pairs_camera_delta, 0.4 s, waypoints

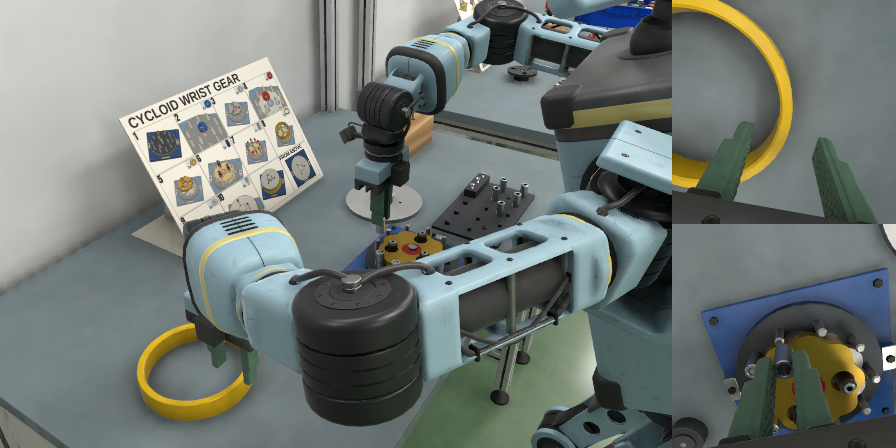R 81 -16 1091, 1 84 54, 55 -46 70, 15. L -142 197 841, 0 84 55, 84 30 -46, 47. Base. Camera 688, 0 -84 -54

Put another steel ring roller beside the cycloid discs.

R: position x=-3 y=+13 z=+5 rotation rx=+0.0 ry=-0.2 rz=+0.3 grip=-15 | L: position x=+0 y=+0 z=+0 | base forward=+0 left=+0 turn_left=+0.0
